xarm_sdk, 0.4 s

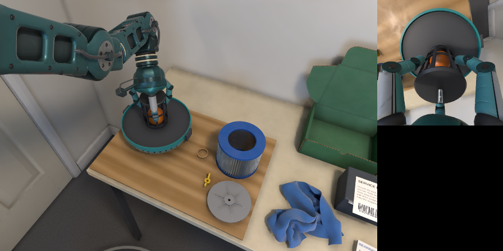R 517 51 141, 0 0 -100, 81 59 0, 70, tips 0 -43 152, 37 21 152, -38 22 152. Base. Camera 51 -294 747, 57 28 -78, 43 -90 -1
arm.set_servo_cartesian([517.5, 50.9, 141.1, 180.0, 0.2, 125.9])
arm.set_gripper_position(401)
arm.move_thumb(0.0, -43.2, 151.6)
arm.move_index(37.0, 21.4, 151.7)
arm.move_middle(-37.8, 21.8, 152.1)
base.move(0.0, 0.0, 0.0)

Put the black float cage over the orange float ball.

arm.set_servo_cartesian([517.4, 50.8, 140.1, 180.0, 0.1, 127.1])
arm.set_gripper_position(399)
arm.move_thumb(0.0, -44.3, 151.7)
arm.move_index(37.8, 21.5, 152.3)
arm.move_middle(-38.4, 21.9, 152.6)
base.move(-0.1, 0.0, 0.0)
